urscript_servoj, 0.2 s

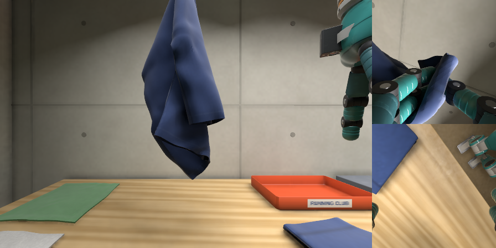R joints 91 75 -54 120 -70 102 105, 358 -217 303, 0 0 -100, -81 58 0, 126, tips 0 -75 146, 12 74 147, -12 74 147. L joints 134 57 -73 92 -116 64 77, 557 34 699, 95 -26 -17, 23 20 95, 0, tips 0 12 146, 12 -4 147, -12 -4 147. Torso joints 485. Base. Head 0 0. Camera 198 0 314, 100 0 0, 0 -100 0
servoj([1.5873, 1.3060, -0.9498, 2.1021, -1.2233, 1.7721, 1.8322]) # right
rq_move(0) # right
set_thumb([0.000, -0.075, 0.146]) # right
set_index([0.012, 0.074, 0.147]) # right
set_middle([-0.012, 0.074, 0.147]) # right
servoj([2.3434, 0.9936, -1.2773, 1.6043, -2.0232, 1.1257, 1.3509]) # left
rq_move(255) # left
set_thumb([0.000, 0.012, 0.146]) # left
set_index([0.012, -0.004, 0.147]) # left
set_middle([-0.012, -0.004, 0.147]) # left
set_torso([0.485])
set_base([0.000, 0.000, 0.0000])
set_head([-0.0001, 0.0011])

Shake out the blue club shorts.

servoj([2.3430, 0.9938, -1.2768, 1.6049, -2.0248, 1.1252, 1.3543]) # left
set_thumb([0.000, -0.021, 0.126]) # left
set_index([0.012, 0.022, 0.132]) # left
set_middle([-0.012, 0.020, 0.132]) # left
set_base([0.000, 0.000, 0.0001])
set_head([-0.0001, 0.0041])
